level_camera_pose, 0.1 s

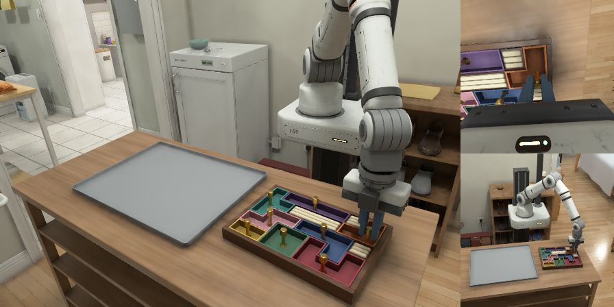R 255 468 540, 0 100 0, 77 0 -64, 12. Base. Camera 1378, -3 45 89, 100 6 0
R564617385500600500577500436012 B500500500

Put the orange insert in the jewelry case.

R563617385500600500577500436006
